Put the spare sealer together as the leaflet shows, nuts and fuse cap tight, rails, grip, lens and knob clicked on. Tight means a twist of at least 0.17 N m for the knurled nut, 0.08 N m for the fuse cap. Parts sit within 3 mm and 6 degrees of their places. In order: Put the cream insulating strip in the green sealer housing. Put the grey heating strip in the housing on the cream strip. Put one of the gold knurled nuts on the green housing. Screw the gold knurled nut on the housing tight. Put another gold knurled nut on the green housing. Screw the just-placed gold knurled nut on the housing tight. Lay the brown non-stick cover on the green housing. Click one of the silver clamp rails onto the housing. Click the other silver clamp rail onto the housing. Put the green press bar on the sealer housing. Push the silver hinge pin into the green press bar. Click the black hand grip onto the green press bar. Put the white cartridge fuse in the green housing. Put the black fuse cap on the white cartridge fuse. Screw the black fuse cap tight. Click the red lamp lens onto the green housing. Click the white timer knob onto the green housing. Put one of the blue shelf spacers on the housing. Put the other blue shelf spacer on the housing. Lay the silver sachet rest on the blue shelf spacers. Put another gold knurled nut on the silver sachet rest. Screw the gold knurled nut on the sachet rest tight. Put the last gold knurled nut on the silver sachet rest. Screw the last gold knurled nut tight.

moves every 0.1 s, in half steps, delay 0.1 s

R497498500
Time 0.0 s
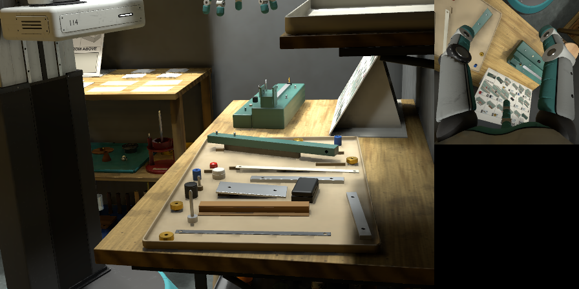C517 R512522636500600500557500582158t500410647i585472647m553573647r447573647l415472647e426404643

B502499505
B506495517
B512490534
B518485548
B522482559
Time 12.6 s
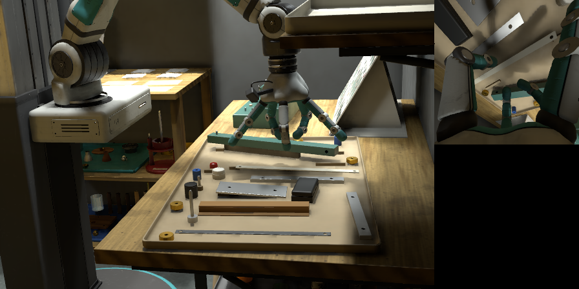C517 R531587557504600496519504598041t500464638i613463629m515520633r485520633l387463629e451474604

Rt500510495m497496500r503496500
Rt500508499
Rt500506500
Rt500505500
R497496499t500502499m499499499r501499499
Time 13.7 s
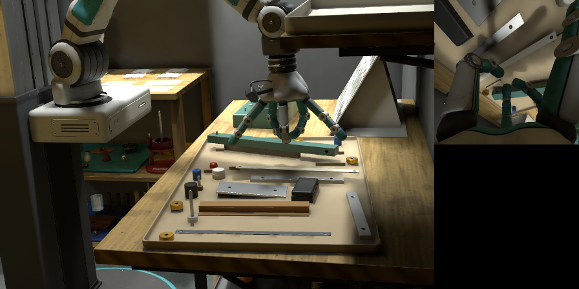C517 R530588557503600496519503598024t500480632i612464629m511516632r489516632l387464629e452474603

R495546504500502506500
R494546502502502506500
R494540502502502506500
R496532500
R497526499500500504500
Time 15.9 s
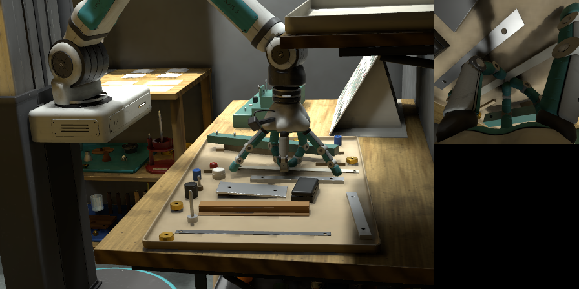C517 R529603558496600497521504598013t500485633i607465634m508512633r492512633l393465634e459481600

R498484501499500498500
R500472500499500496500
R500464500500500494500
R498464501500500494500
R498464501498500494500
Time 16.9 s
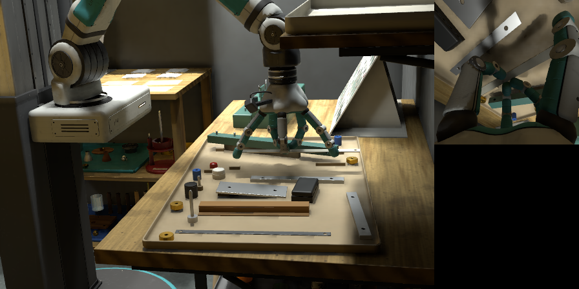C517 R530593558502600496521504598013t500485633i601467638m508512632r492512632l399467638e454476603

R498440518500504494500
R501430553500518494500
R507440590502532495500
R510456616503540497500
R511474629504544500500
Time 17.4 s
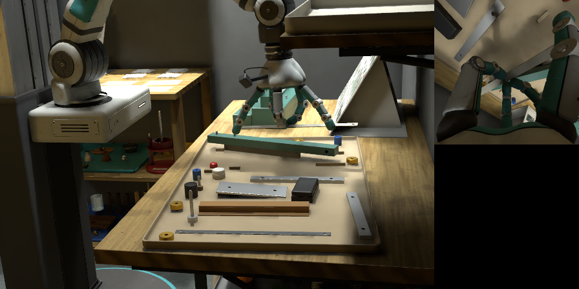C517 R531579572506600495537503593013t500485633i601467638m508512632r492512632l399467638e445468613

R510482633505546502500
R510482633505546502500
R510480633505546502500
R511480635505546502500
R511482635505546502500
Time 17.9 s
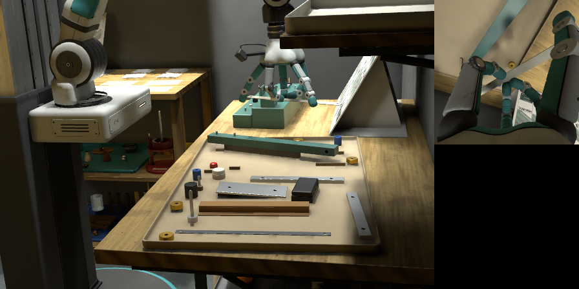C517 R535574609502600496573501568013t500485633i601467638m508512632r492512632l399467638e443466624

R510482633505546502500
R512482632503546503500
R512480632503546503500
R510480633503546503500
R510480633503546503500
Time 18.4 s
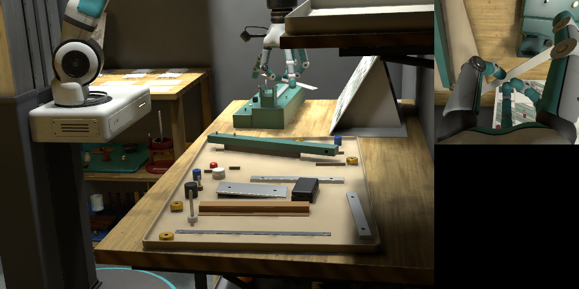C517 R539569646499600498595502531013t500485633i601467638m508512632r492512632l399467638e447468635

R512482632503546503500
R512482632503546503500
R510482633501546504500
R509486629501544504500
R508512610501538502500
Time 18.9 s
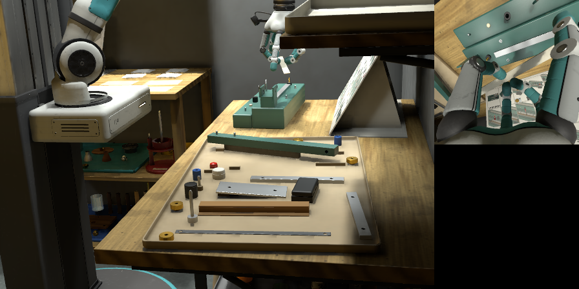C517 R542564683495600500599505487013t500485633i601467638m508512632r492512632l399467638e455475648

R506544583501530502500
R503568546503518501500m501499501r499498499
R501576513
R499560496
R499538496
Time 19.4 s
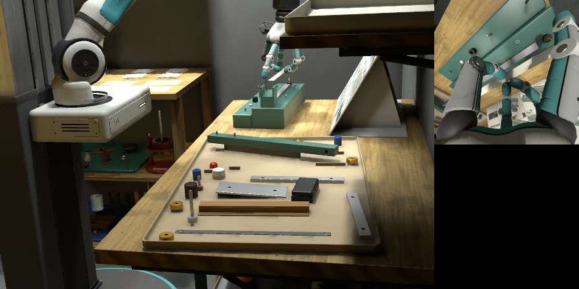C517 R544577698493600501595507469013t500485633i601467638m508512633r492512632l399467638e462482654

R497516499
hold
hold
hold
hold
R497500499504500499500
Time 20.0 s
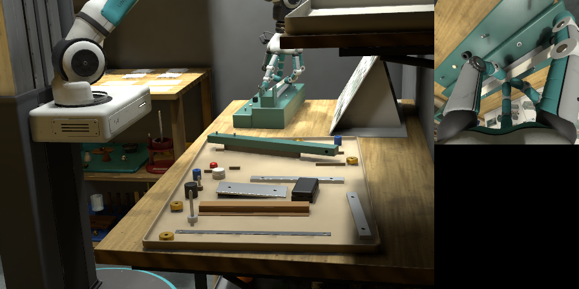C517 R544583698493600502595507469013t500485633i601467638m508512633r492512632l399467638e463483655

R497504499506500498500
R497510499
R496514501502500499500
R498516501
R497518499
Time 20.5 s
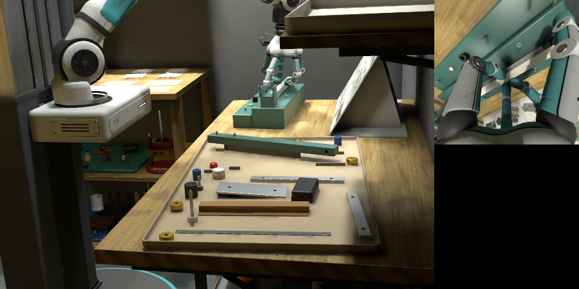C517 R544586699494600504595507469013t500485633i601467638m508512633r491512632l399467638e463483655

R497508499
hold
Rm501498499
hold
hold
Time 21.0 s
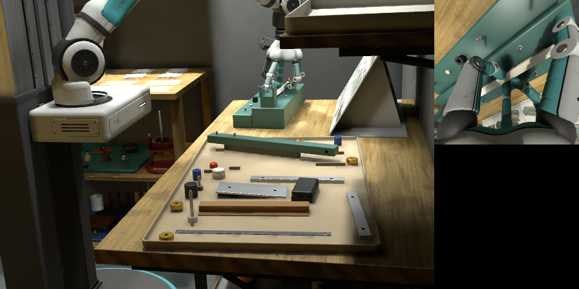C517 R544588699494600504595507469013t500485633i601467638m508512633r491512632l399467638e463483655

hold
Rt500502499m500499500r500499500
Rt500500499m500500501r500500501
Rt500499500m500501500r500501500
Rm501501500r499501500
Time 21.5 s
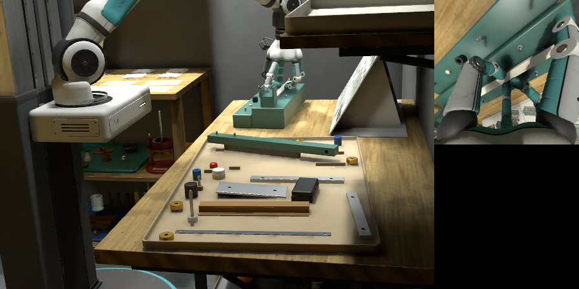C517 R544588699494600504595507469013t500485633i601467638m508512633r491512633l399467638e463483655

Rt500498500r499501499
Rt500498500i501500500m502502500r498502500l499500500
Rt500495500i502499499m504505500r497504500l498499499
Ri506498496r497504500l494498496
Ri508497494l492497494
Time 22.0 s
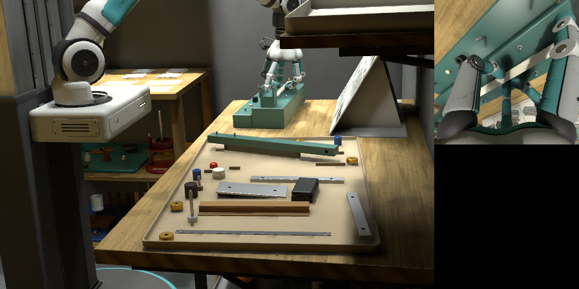C517 R544588699494600504595507469019t500482633i603467637m510514633r490514633l397467637e463483655

Ri508497494m501501500l492497494
Ri506498495l494498495
hold
hold
R497482499
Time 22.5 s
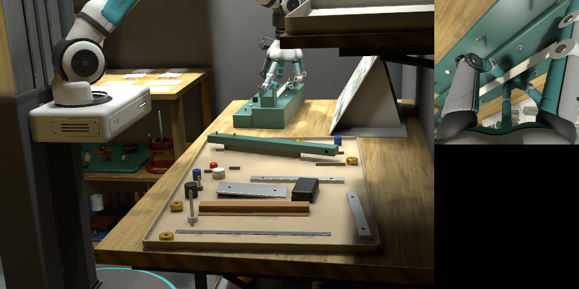C517 R544588699494600504595507469026t500479633i612464630m512517633r488517632l388464630e463483655

R497466499
R497460499
R499464498
R499478498
hold
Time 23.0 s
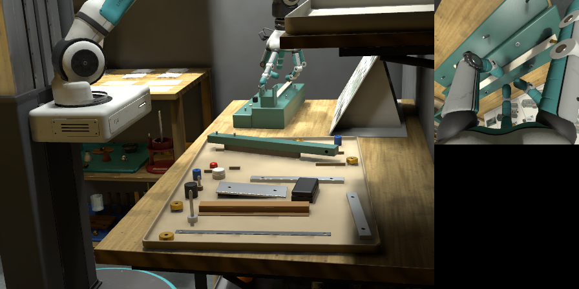C517 R544580699495600504595506469026t500479633i612464630m512517633r488517632l388464630e461481654

R497498499
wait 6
R495468493
R493442481500496500500
R488440447500488500500
R484456408500480500500
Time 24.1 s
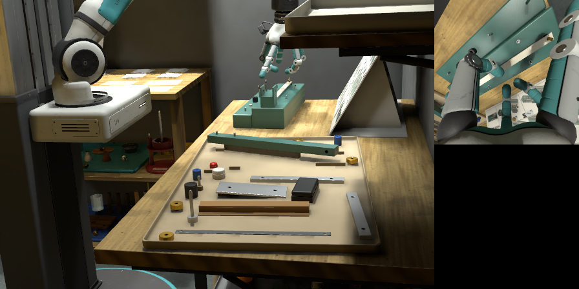C517 R543572696495600504596506472026t500479633i612464630m512517633r488517632l388464630e457477650

R480478381501474497500
R479498373501472497500
R478506369499470498500
R478508369497470499500
R478506369497470499500
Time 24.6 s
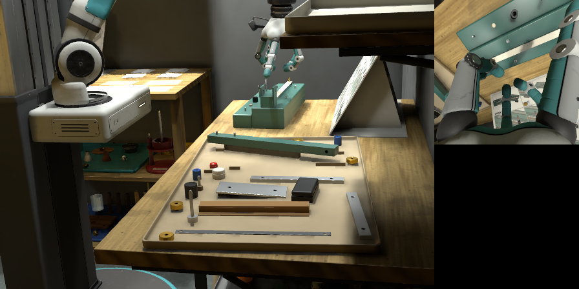C517 R538569663495600504600505497026t500479633i612464630m512517633r488517632l388464630e447468637

R478506369499470498500
R478506369499472498500
R478508369497472499500
R478508369497470499500
R478506369497470499500
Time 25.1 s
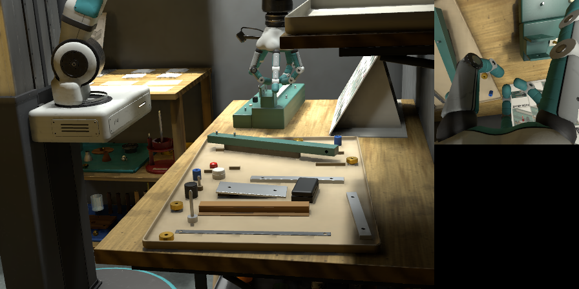C517 R531572627496600502597503525026t500479633i612464630m512517633r488517632l388464630e441465626

R478506369497472499500
R478508369497470499500
R478508369497470499500
R478508369497472499500
R478506369497472499500
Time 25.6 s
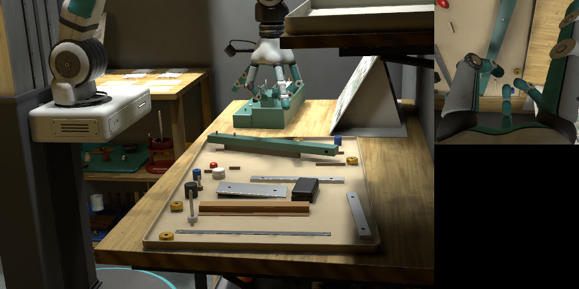C517 R525574592497600501586502551026t500479633i612464630m512517633r488517632l388464630e440466617

R480506369497470499500
R480508369497470499500
R478508369498470501500
R478508369498470501500
R480508369497472499500
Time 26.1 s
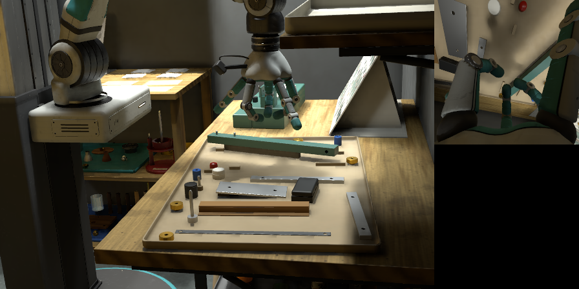C517 R519577556497600500568502573026t500479633i612464630m512517633r488517632l388464630e444470604

R480508369497472499500
R480506370497470499500
R480508370497470499500
R480508369497470499500
R478508369497472499500
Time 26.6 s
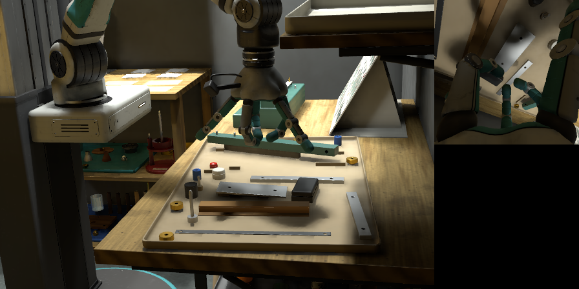C517 R514579524498600499548502588026t500479633i612464630m512517633r488517632l388464630e447477590

R478508371496472500500
R480510375496472500500
R481514383497472499500
R487524415497480499500
R492532452497488499500
